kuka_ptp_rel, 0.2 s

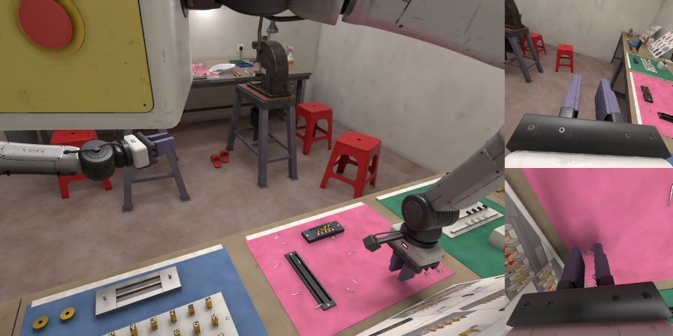R joints -65 68 -1 94 60 -25 -93, 57 -589 42, 0 0 -100, 98 21 0, 17. L joints 28 32 -85 107 -83 -25 116, 371 -43 221, 56 -83 0, -83 -56 0, 24. Torso joints 546. Base. Camera -339 -189 554, 86 -11 -51, -10 -99 3

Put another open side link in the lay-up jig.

R: PTP_REL {A1 1.78, A2 0.48, A3 -2.74, A4 -1.09, A5 0.26, A6 1.27, A7 -3.59}
